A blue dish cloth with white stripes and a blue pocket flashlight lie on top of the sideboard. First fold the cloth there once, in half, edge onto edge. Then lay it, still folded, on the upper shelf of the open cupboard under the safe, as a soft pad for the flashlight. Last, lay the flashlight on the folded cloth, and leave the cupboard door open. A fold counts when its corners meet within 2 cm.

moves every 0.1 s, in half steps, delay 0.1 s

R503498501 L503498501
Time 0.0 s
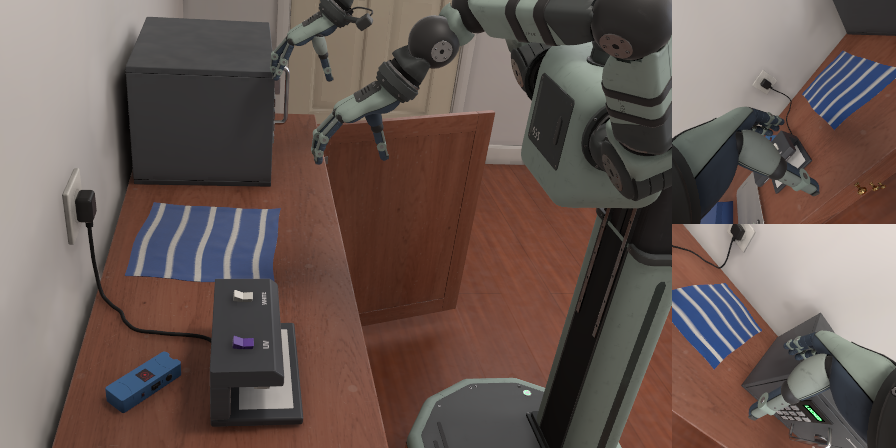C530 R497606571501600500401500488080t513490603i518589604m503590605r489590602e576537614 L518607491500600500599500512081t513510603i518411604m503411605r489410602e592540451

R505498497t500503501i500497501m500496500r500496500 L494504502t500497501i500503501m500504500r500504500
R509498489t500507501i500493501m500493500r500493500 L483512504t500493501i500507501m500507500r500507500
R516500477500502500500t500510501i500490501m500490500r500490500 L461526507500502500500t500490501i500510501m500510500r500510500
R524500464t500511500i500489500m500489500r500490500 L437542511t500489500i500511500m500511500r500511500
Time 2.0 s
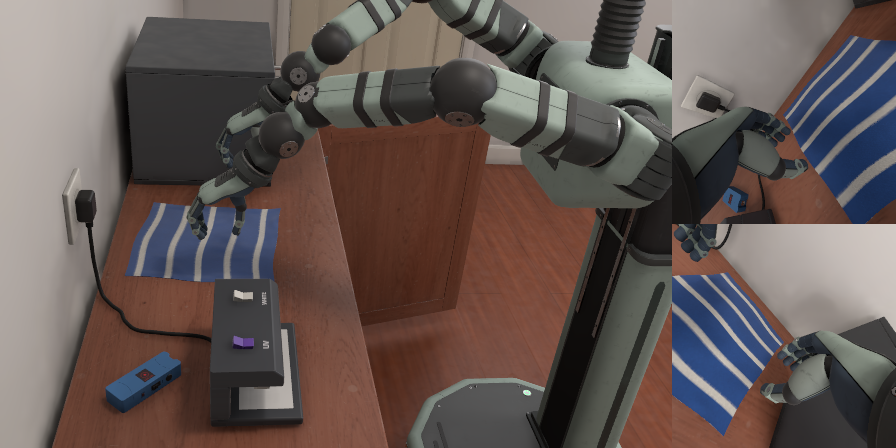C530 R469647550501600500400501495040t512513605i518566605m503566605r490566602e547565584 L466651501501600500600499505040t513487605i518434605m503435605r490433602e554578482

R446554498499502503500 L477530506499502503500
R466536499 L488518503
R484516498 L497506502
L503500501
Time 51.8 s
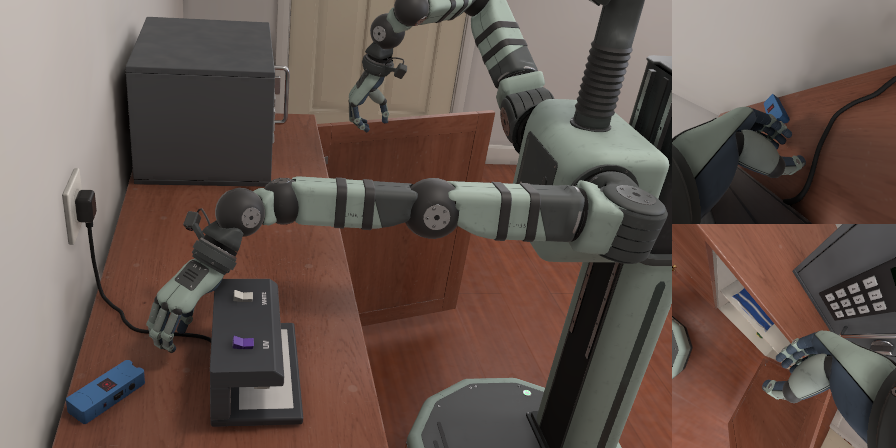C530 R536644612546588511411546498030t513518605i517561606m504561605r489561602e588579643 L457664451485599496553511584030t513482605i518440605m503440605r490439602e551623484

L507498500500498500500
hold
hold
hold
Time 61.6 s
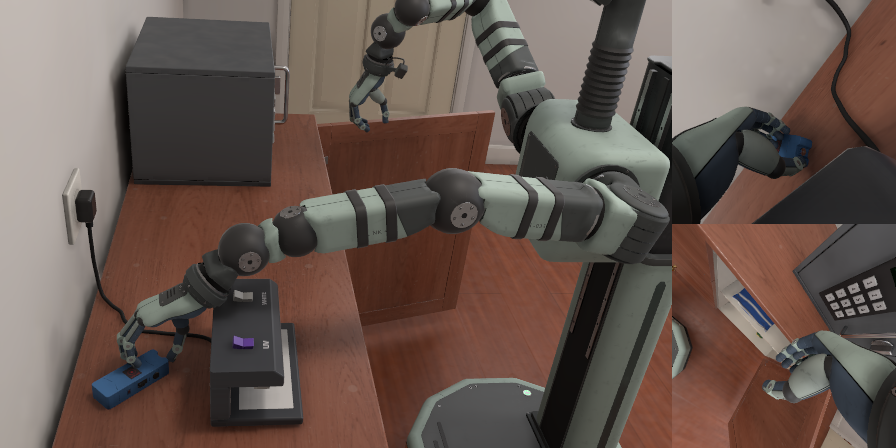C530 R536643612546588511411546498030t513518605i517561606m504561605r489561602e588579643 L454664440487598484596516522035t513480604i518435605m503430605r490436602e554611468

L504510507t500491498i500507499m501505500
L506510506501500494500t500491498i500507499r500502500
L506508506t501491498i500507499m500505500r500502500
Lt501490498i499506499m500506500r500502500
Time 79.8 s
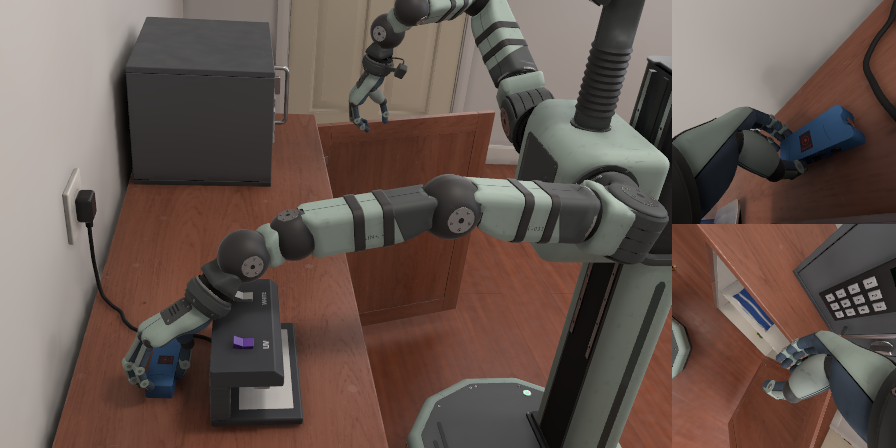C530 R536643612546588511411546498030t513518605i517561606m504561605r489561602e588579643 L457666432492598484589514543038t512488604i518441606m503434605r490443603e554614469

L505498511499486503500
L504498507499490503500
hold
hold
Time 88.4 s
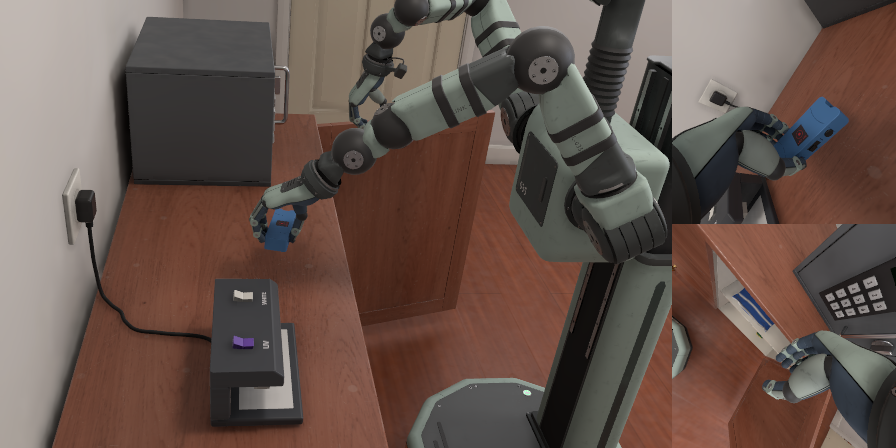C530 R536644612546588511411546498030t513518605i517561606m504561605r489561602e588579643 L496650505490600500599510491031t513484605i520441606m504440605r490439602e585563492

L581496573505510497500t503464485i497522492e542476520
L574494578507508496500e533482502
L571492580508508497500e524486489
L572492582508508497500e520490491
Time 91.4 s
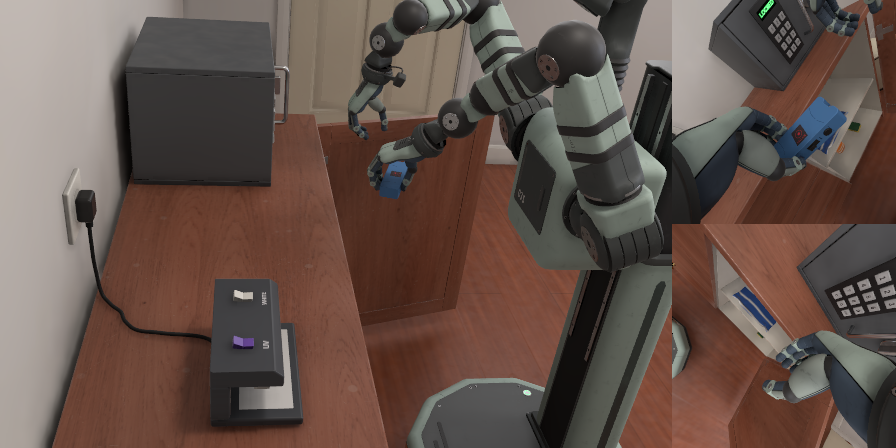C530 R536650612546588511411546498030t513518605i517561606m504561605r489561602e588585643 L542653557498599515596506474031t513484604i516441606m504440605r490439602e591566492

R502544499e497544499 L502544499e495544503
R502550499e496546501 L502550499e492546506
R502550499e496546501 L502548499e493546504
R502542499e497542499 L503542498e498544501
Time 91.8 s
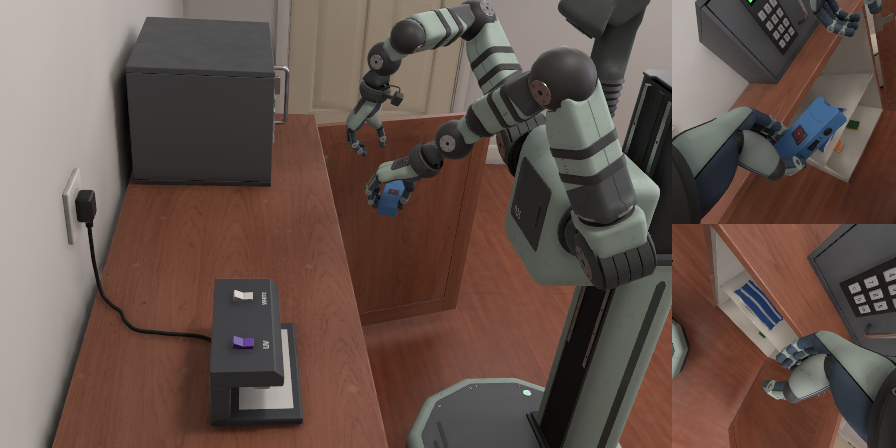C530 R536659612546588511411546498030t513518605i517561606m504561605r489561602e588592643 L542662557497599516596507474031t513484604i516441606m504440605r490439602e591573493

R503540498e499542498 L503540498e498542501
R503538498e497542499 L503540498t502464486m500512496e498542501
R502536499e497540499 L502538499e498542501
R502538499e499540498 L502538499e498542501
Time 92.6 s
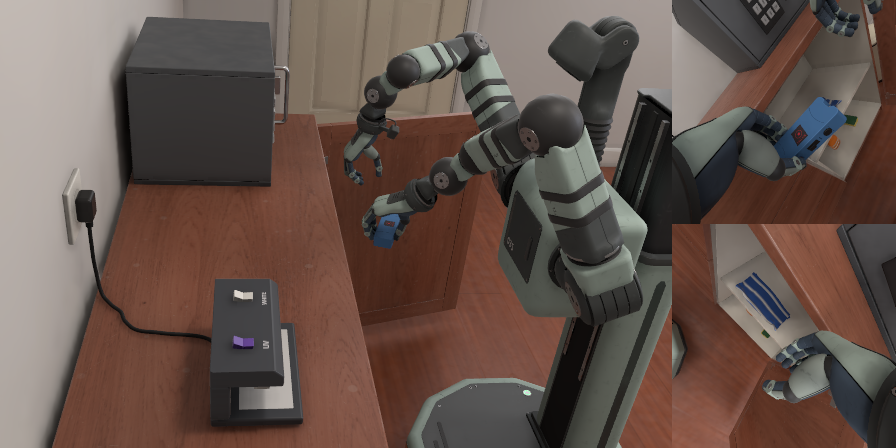C530 R536677612546588511411546498030t513518605i517561606m504561605r489561602e588610644 L542680557497599516596507474031t513484604i516441606m503440605r490439602e591591493

R502538499e499540498 L502536499e499542498
R502540499e497542499 L503540498e498542501
R502538499e499540498 L503536498e500540500
R502540499e497540499 L502540499e498542501
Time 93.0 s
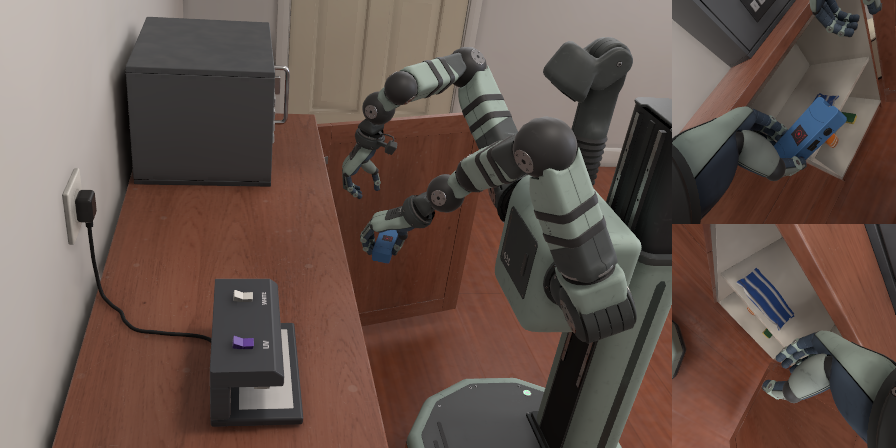C530 R536687612546588511411546498030t513518605i517561606m504561605r489561602e588621644 L543690557497599516596507474031t513484604i516441606m503440605r490439602e591602493

R502540499e497542499 L502540499e498542501
R502540499e497542499 L502540499e498542501
R502536499e499540498 L501538497e500542500
R503536498e499540498 L501536497e500542500
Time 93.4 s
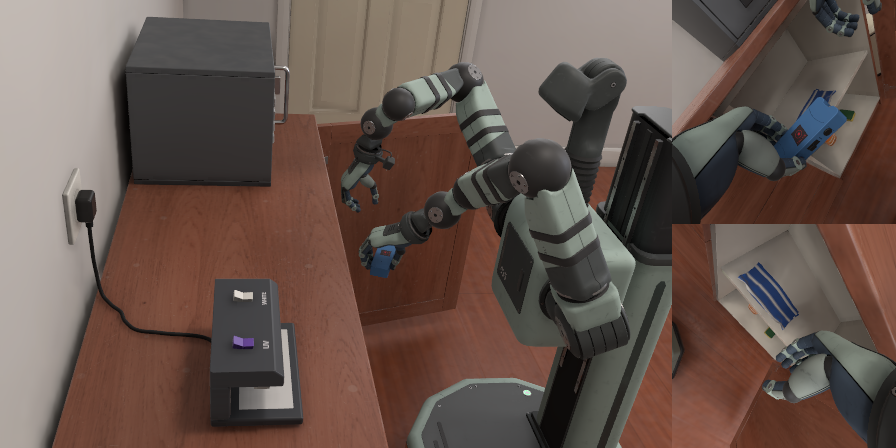C530 R536695612546588511411546498030t513518605i517561606m504561605r489561602e588628644 L542697557497599516596507474031t513484604i516441606m503440605r490439602e590608493

R503540498e497542499 L502540499e498542501
R502540499e497542499 L502540499e498542501
R500538500e499540498 L502538499e497542499
R502538499e499540498 L502538499e497542499
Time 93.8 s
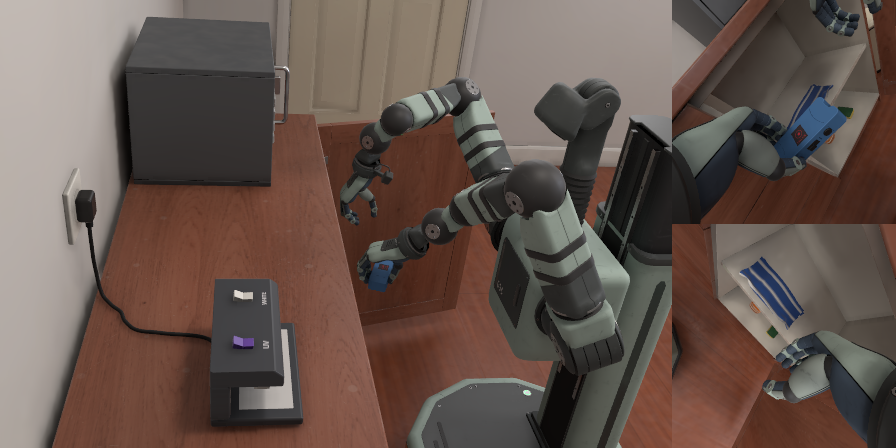C530 R536705612546588511411546498030t513518605i517561606m504561605r489561602e588639643 L542707557497599516596507474031t513484604i516441606m503440605r490439602e590619493

R503538498e499540498 L502538499t501464486e500542500
R502538499e499542498 L502538499e500542500
R502538499e497542499 L502536499e500542500
R502542499e497542499 L502542499e498544501
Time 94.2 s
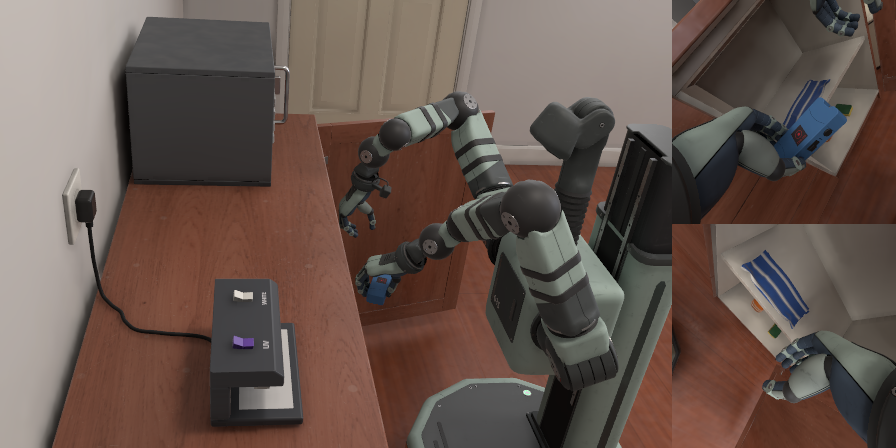C530 R536712612546588511411546498030t513518605i517561606m504561605r489561602e588645643 L542715557497599516596507474031t512484604i516441606m503440605r490439602e591626493

R502542499e497542499 L502542499e497544502
R502540499e499542498 L502540499e498542501
R502538499e497540499 L502538499e500542500
R502540499e499542498 L502538499e500542500
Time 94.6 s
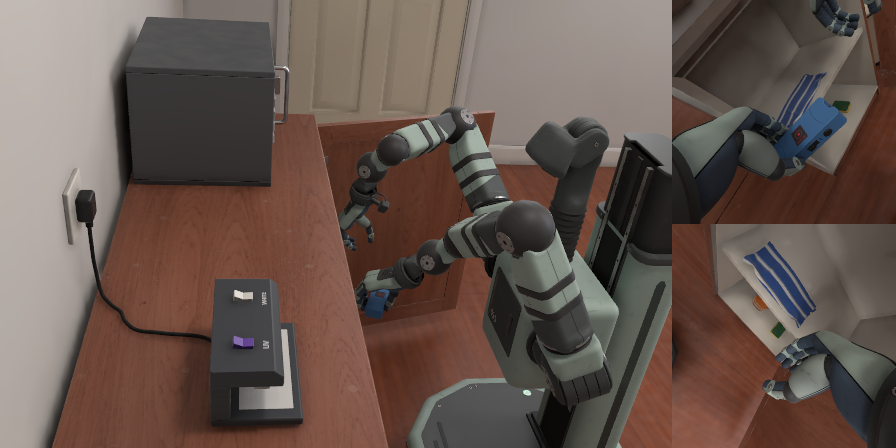C530 R536721612546588511411546498030t513518605i517561606m504561605r489561602e588654643 L542724557497599516596507474031t512484604i516441606m503440605r490439602e590635493

R502540499e497542499 L502540499e499544498
R502540499e499542498 L502538499e499544498
R502534499e499540498 L502534499e502542499
R502528499e501538497 L502530499e505540497
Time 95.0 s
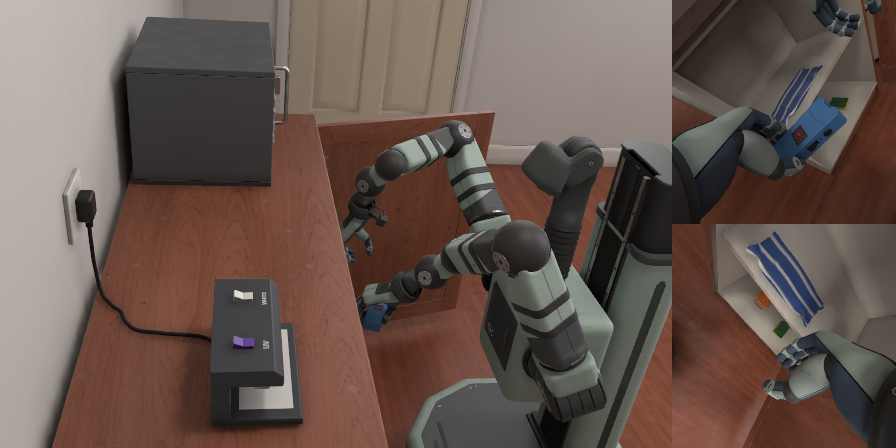C530 R536730612546588511411546498030t513518605i517561606m504561605r489561602e588663643 L542733557497599516596507474031t512484604i516441606m503440605r490439602e591644493

R502522499e501530497 L502522499e503532498
R502516499e499518498 L502514499e500520500
R502508499e497508499 L502506499e498510501
Le497504502
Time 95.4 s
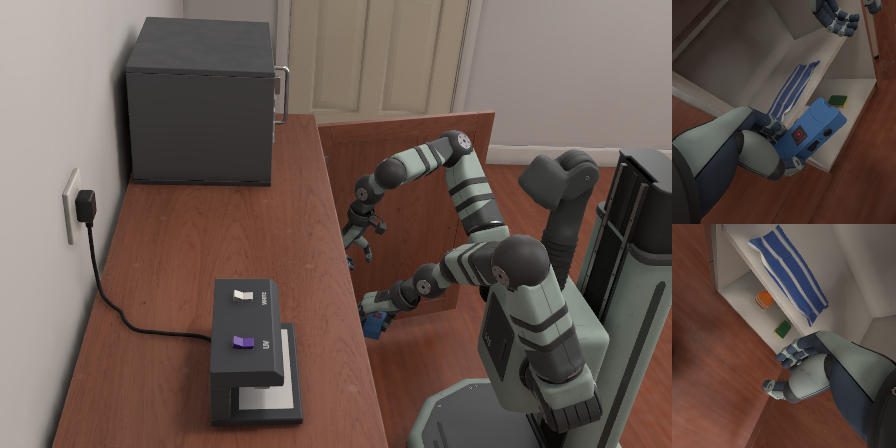C530 R536734611546588511411546498030t513518605i517561606m504561605r489561602e588669643 L543737557497599516596507474031t512484604i516441606m503440605r490439602e591650492

hold
hold
hold
Le487508495
Le462522480
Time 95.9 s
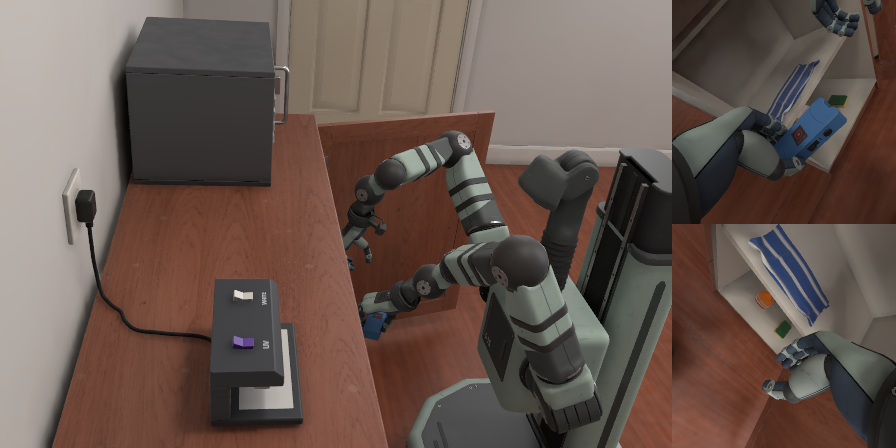C530 R536735612546588511411546498030t513518605i517561606m504561605r489561602e588670643 L543737557497599516596507474031t512484604i516441606m503440605r490439602e591651492

Le444534470
Le439540471
Le441544477
L503500501e442548481
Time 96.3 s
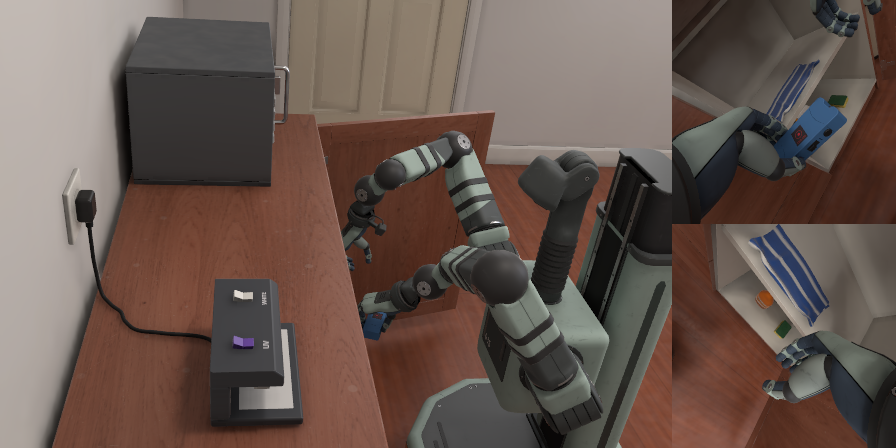C530 R536735611546588511411546498030t513518605i517561606m504561605r489561602e588670643 L542737557497599516596507474031t512484604i516441606m503440605r490439602e582656487

Le444554485
Le447556490
L500498500e452556494
Le469538497
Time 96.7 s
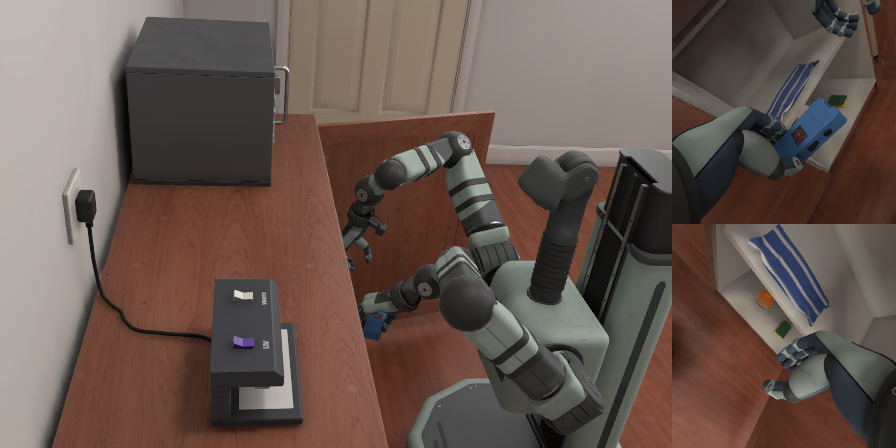C530 R536735612546588511411546498030t513518605i517561606m504561605r489561602e588670643 L543737557497599515596507474031t512484604i516441606m503440605r490439602e567670483

hold
hold
L500498500
L488502503499496503500e505492511
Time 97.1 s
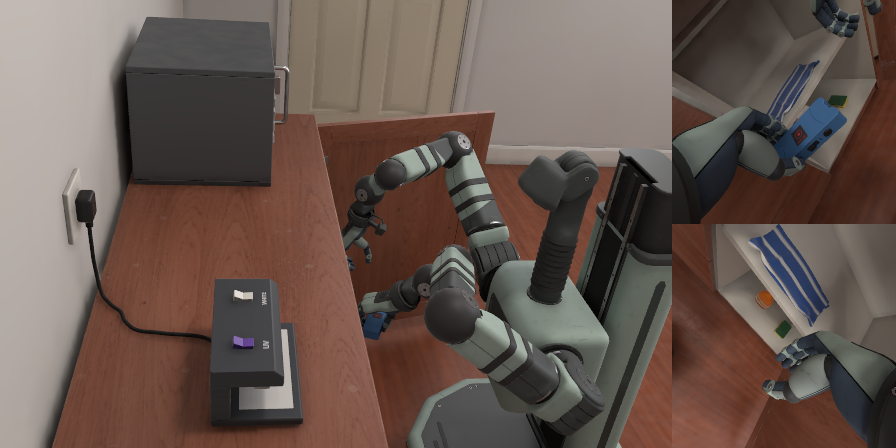C530 R536735612546588511411546498030t513518605i517561606m504561605r489561602e588670643 L542737557497599515596507474031t512484604i516441606m503440605r490439602e566672483

L472504509496492505500e512484525
L452508518496488508500e517478547
L434510523495484511500e512488562
L423510525495480513500e502506568
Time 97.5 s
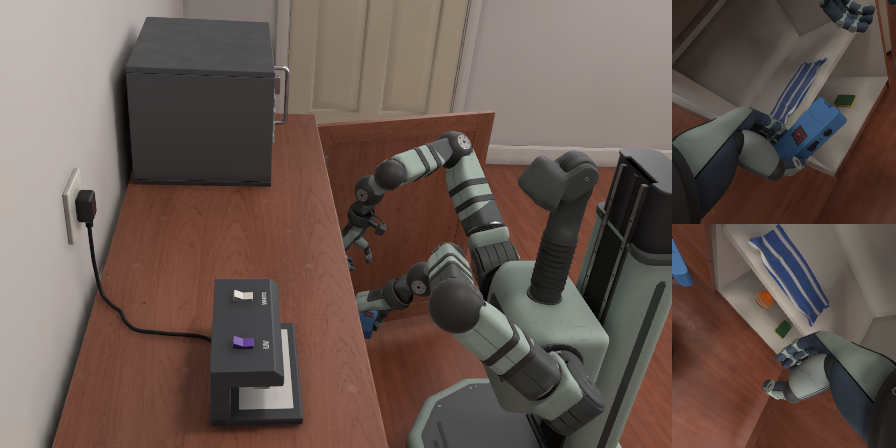C530 R536735612546588511411546498030t513518605i517561606m504561605r489561602e588670643 L536739559493599513597509479031t512484604i516441606m503440605r490439602e568669488

L420512525493480514500
L424514522495484513500i501522493r499504499
L426514519497490509500e484538544
L428516515e477544527
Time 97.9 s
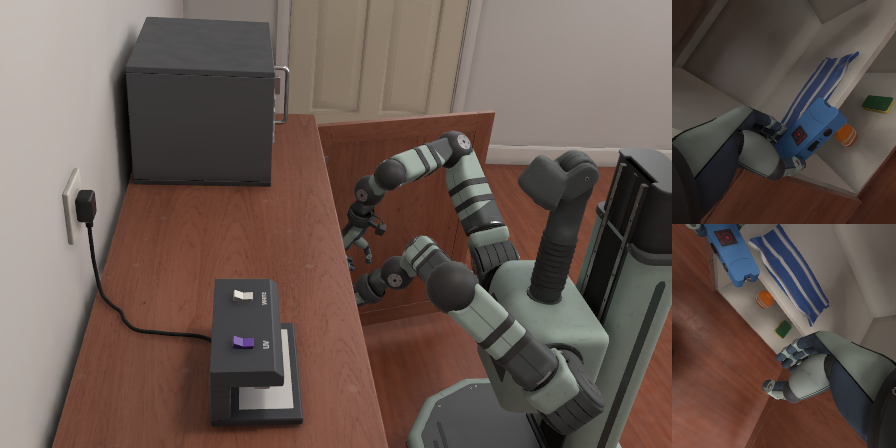C530 R536735612546588511411546498030t513518605i517561606m504561605r489561602e588670643 L517742565482598506598518493031t512484604i518441606m503440605r489439602e567674504

L429520509500500500500i499520493
L432520507499502498500
L433518509501504497500
L435518507501504497500
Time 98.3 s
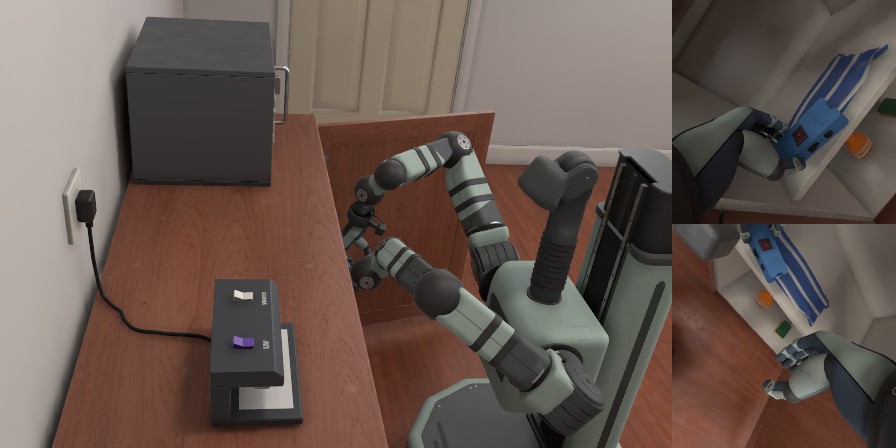C530 R536735611546588511411546498030t513518605i517561606m504561605r489561602e588670643 L503746567483598505598518493031t511484604i519441606m504440605r489439602e564680507

L440520507e482554519
L456522506500502500500e480556513
L472526502e483548507
L486526500500500500500e489536502
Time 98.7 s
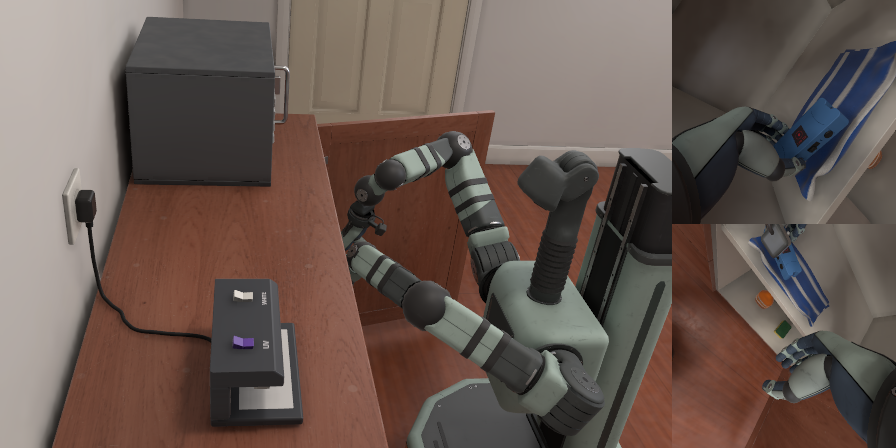C530 R536735612546588511411546498030t513518605i517561606m504561605r489561602e588670643 L491751569485599505598516491031t511484604i519441606m504440605r489439602e561690511

L494528499e491530501
L499522498e494518499
L498512497
L499504498t504464486
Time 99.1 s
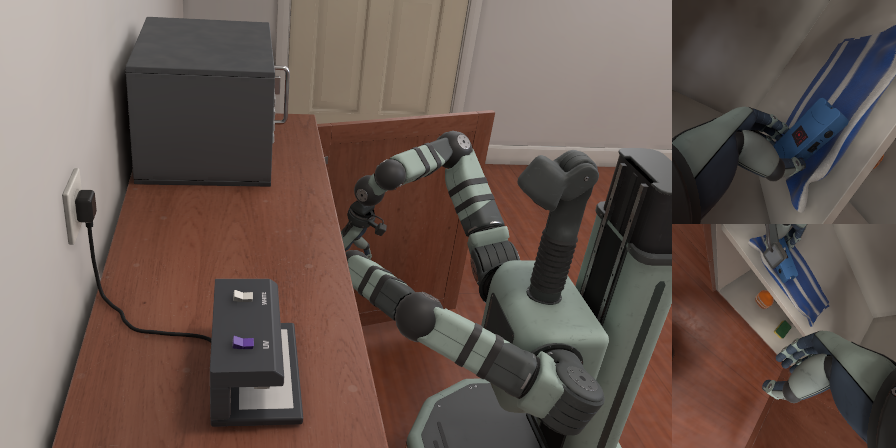C530 R536735612546588511411546498030t513518605i517561606m504561605r489561602e588670643 L488757569485599504598515491031t511484604i519441606m504440605r489439602e559696512

hold
hold
hold
L502502499
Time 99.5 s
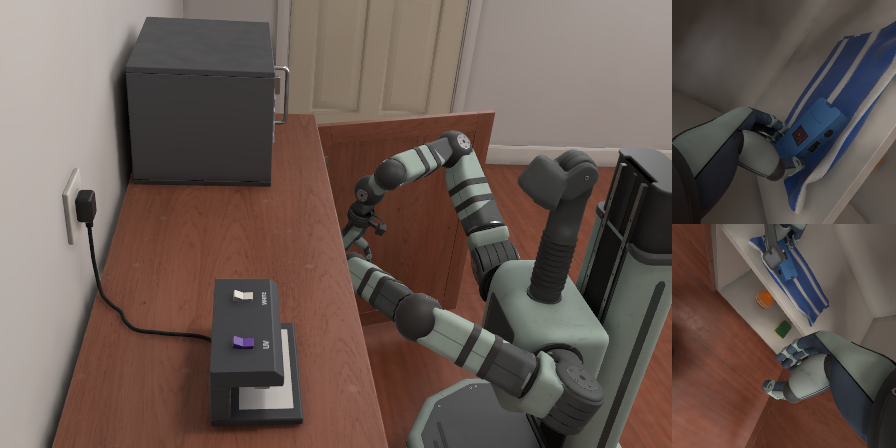C530 R536735612546588511411546498030t513518605i517561606m504561605r489561602e588670643 L488758569485599504598516491031t512484604i519441606m504440605r489439602e559697512

L501504497
L502504499
L502502499
hold
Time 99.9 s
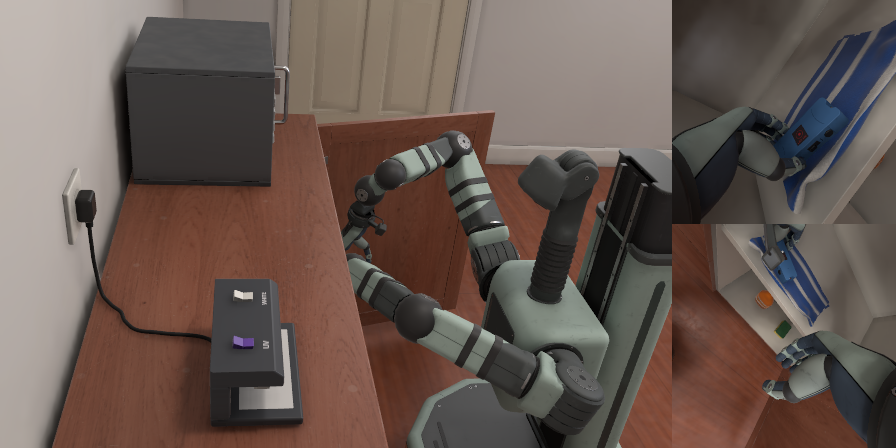C530 R536735612546588511411546498030t513518605i517561606m504561605r489561602e588670643 L488758569485599504598516491031t512484604i519441606m504440605r489439602e559697512

hold
L502500499t501480495i499511497m500506498r501502500
L502498499t499500500i500501500m500501500r500501500
Lt500501500i500499500m500499500r500499500
hold
Lt500499500i500499500m500499500r500498500
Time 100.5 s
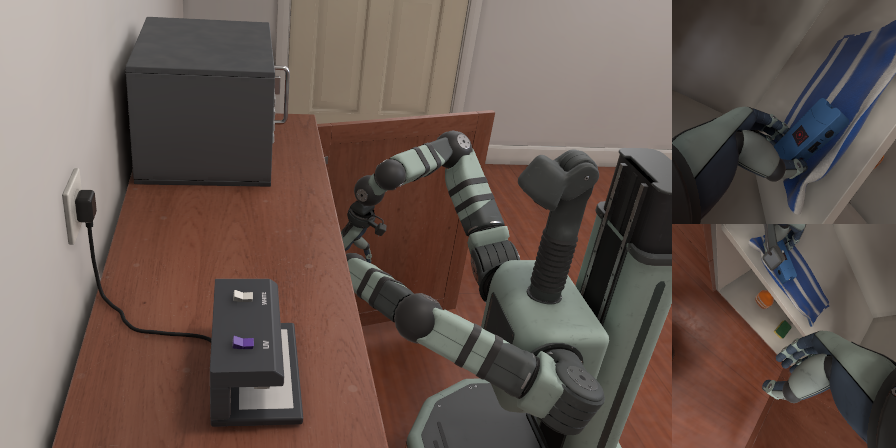C530 R536735612546588511411546498030t513518605i517561606m504561605r489561602e588670643 L488758569485599504598515491035t512487605i519439606m504439605r489438602e559697512

Lt500500499i500499500m500499500
L502488499t500504500i500495500m500495500r500495500
L502476499t500506499i499492499m500490499r500492500
L503462498t500505500m500492500r500492500
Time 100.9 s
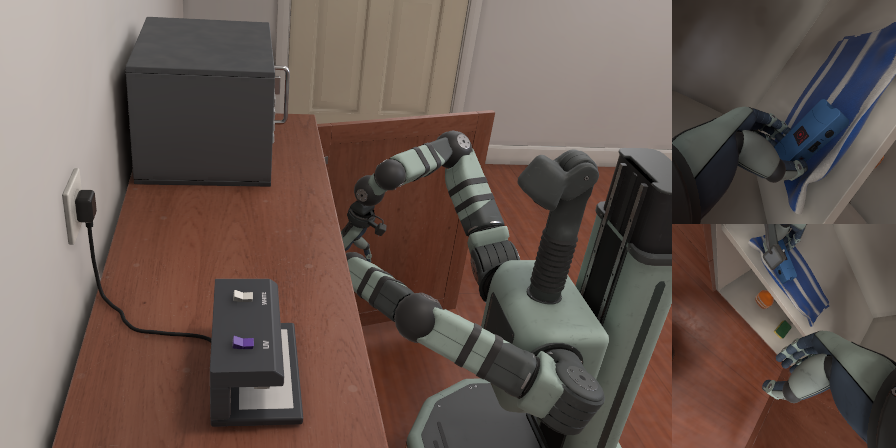C530 R536735612546588511411546498030t513518605i517561606m504561605r489561602e588670643 L488757569485599504598515491040t512489604i519436606m504436605r489435602e559697512

L511456498t501502500m500496500r501496500
L531458496501500502500t501499500i499499500m500501500r501500500
L552464494501498502500m500502500
L568466490502496503500t500498500r500502500
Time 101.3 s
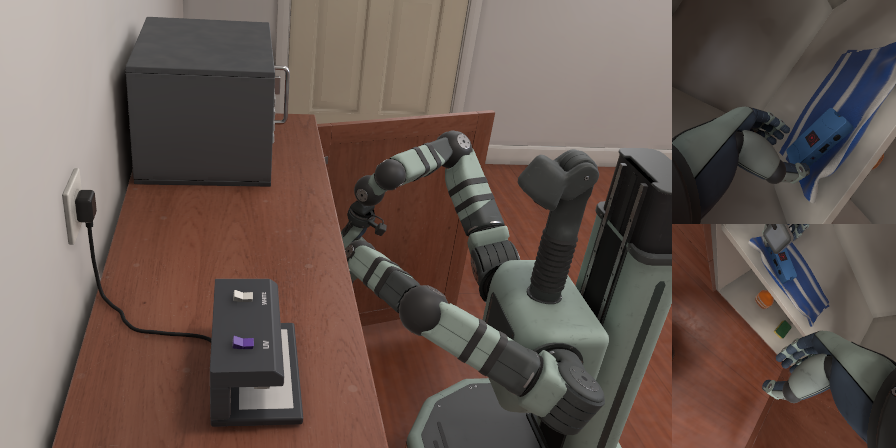C530 R536735612546588511411546498030t513518605i517561606m504561605r489561602e588670643 L492749568484599505598516491048t513491604i518431605m503430605r489429602e560691510

L578470491501496504500
L583470490
L583472490501498502500e523454487
L584476485502502499500e531444482
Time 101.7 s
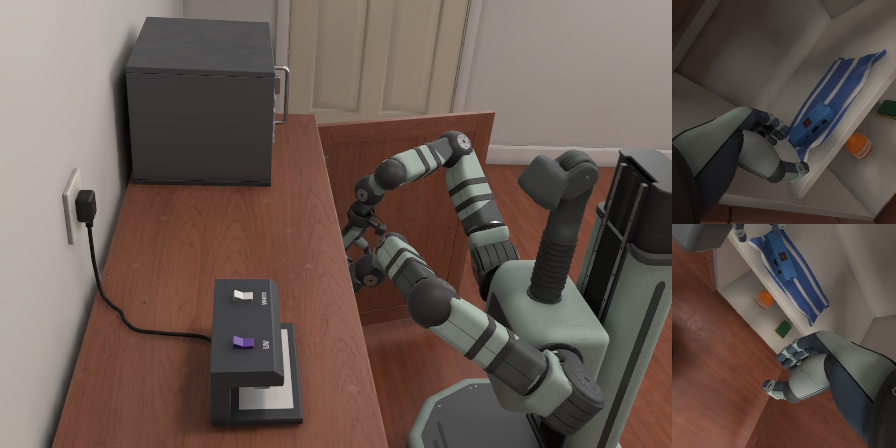C530 R536735612546588511411546498030t513518605i517561606m504561605r489561602e588670643 L509742567481598505598519493046t513490604i518431605m503431605r489431602e562683504

L583482480504508495500e534440472
L581486474505512489500e528448455
L578490472505516487500e515466444
L564492476505516489500
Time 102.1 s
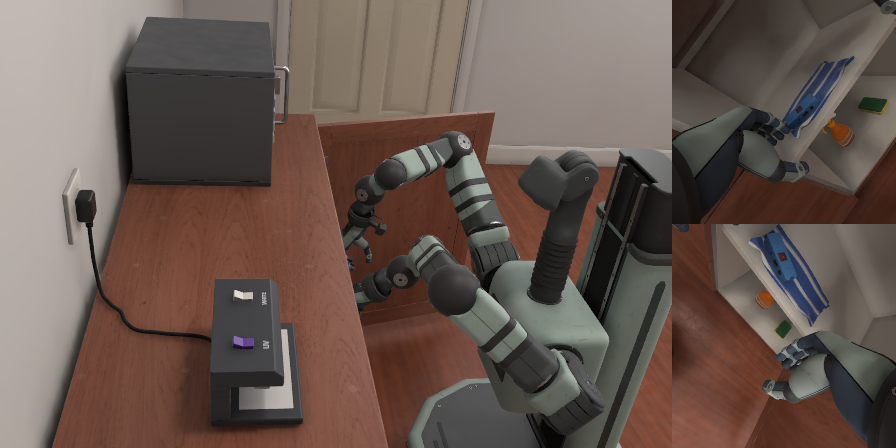C530 R536735612546588511411546498030t513518605i517561606m504561605r489561602e588670643 L526739562486599510598515487046t513490604i518431605m503431605r489431602e568671498

L547494483504512492500
L526498492501506494500
hold
hold
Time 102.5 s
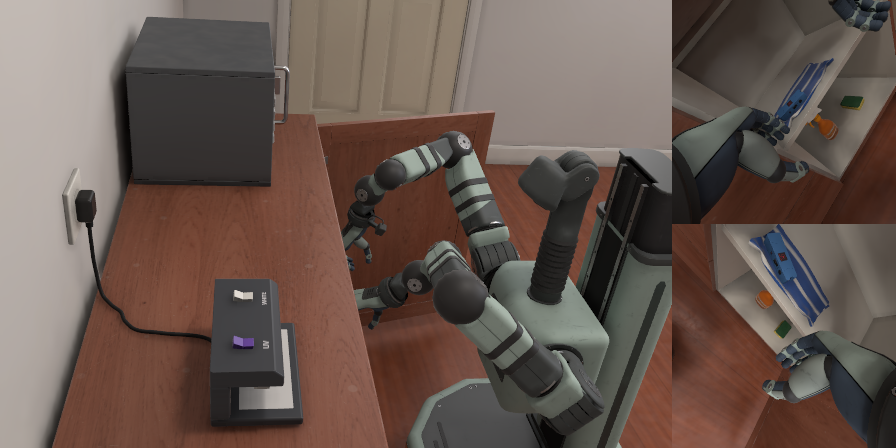C530 R536735612546588511411546498030t513518605i517561606m504561605r489561602e588670643 L535738560492599513597511481046t513490604i518431605m503431605r489431602e569668490

L502498499
hold
hold
hold
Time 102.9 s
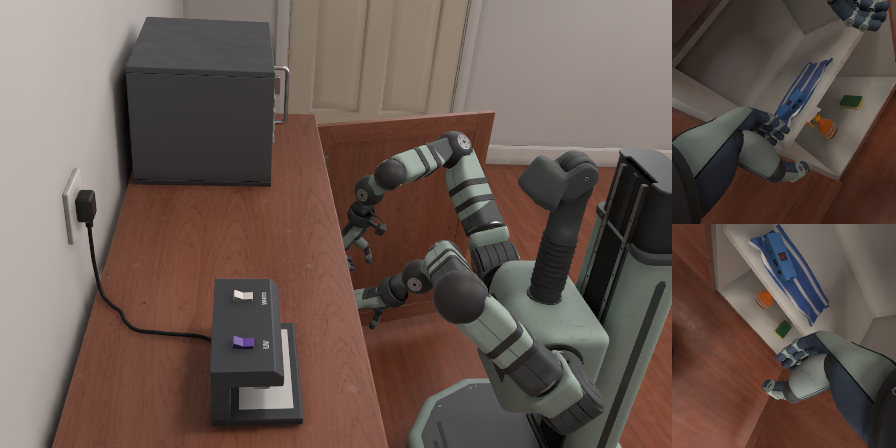C530 R536735612546588511411546498030t513518605i517561606m504561605r489561602e588670643 L535738560492599513598511481046t513490604i518431605m503431605r489431602e570668490

hold
hold
hold
hold
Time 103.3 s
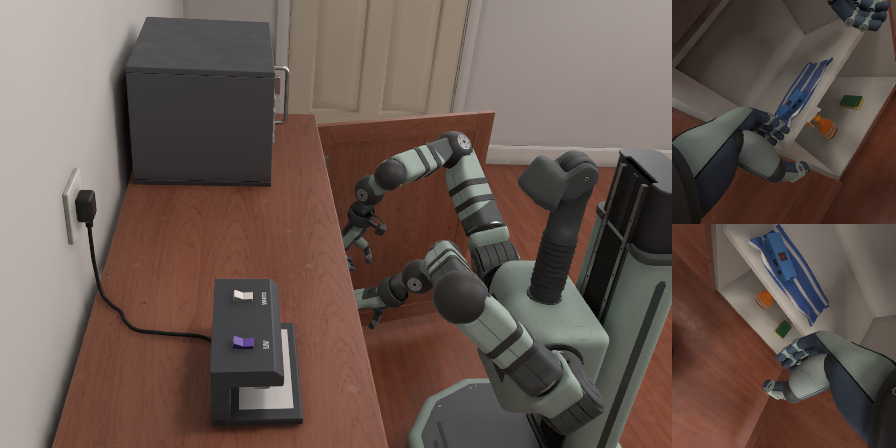C530 R536735612546588511411546498030t513518605i517561606m504561605r489561602e588670643 L535738560492599513598511481046t513490604i518431605m503431605r489431602e570668490

done
